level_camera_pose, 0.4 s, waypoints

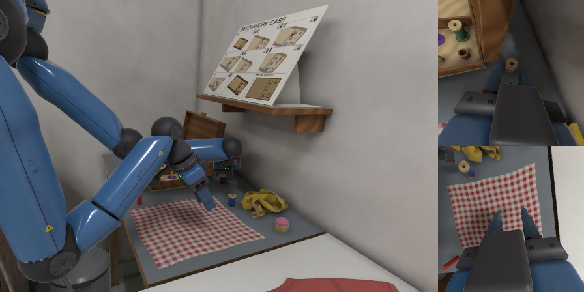R -17 322 670, 44 87 24, 48 0 -88, 44. L 40 357 1007, -6 64 76, 100 0 7, 39. Base. Camera 420, 2 24 97, 100 -6 0
R496580417544587524548500412044 L510589502494564576600500507039 B500500500

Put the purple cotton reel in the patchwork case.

L510596509494564576600500507039
